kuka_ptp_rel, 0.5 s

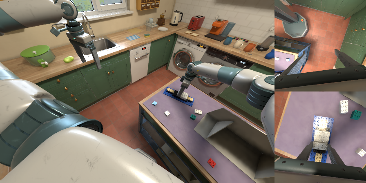R joints 88 5 -115 57 -78 68 143, 731 -27 923, 0 -1 -100, -100 5 0, 62. L joints 13 105 -4 117 107 -92 25, 400 543 1204, 0 0 -100, 0 100 0, 128. Torso joints 817. Base. Camera 121 42 1537, 54 32 -78, 51 -86 0

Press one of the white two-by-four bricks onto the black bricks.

R: PTP_REL {A1 -0.47, A2 -0.03, A3 -0.13, A4 -0.22, A5 -0.21, A6 -0.36, A7 -0.09}
R: GRIP(52.6)
L: PTP_REL {A1 -0.11, A2 0.01, A3 0.10, A4 -0.01, A5 0.01, A6 0.01, A7 0.01}
